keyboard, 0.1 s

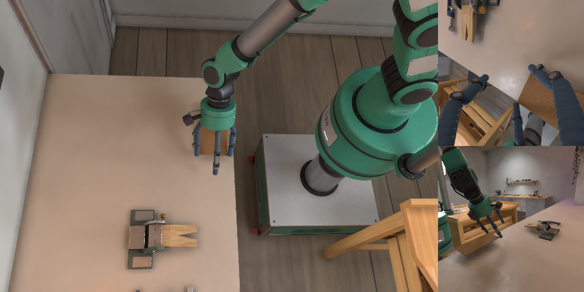R 90 1097 449, 2 87 -50, -88 25 41, 104. Camera 1156, 9 91 41, 100 -10 0

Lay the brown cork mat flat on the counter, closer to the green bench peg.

> a6 f1 s3 q1 x6
